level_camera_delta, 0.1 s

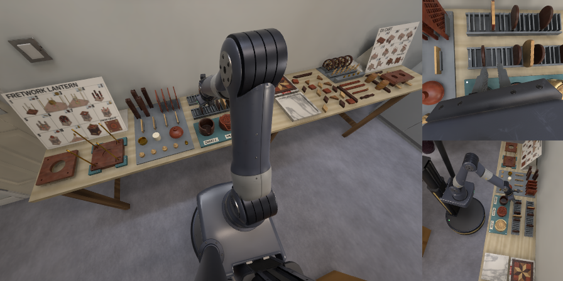R -26 553 606, -8 86 51, 84 -22 49, 24. Base. Head -12 57. Camera 1486, 0 84 54, 100 0 0

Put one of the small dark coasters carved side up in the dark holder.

R479504508492511510500 B500500500
